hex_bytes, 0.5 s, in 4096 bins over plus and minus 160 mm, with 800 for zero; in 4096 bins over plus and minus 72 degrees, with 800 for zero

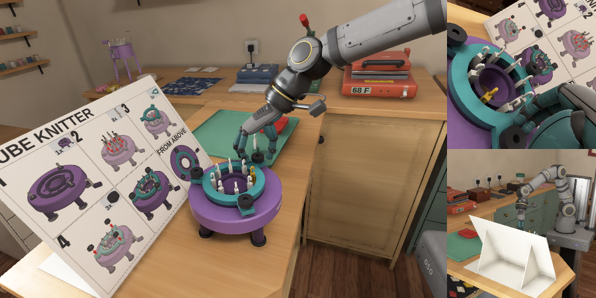R 41 305 459, 0 100 0, -100 0 -6, 36, tips 13 15 105, 18 63 105, 3 64 105. Base. Camera 425, -6 52 85, 99 11 0

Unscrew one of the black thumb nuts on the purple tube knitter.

80C7F880580E807C9E8CA800800800800800800800800800800800800
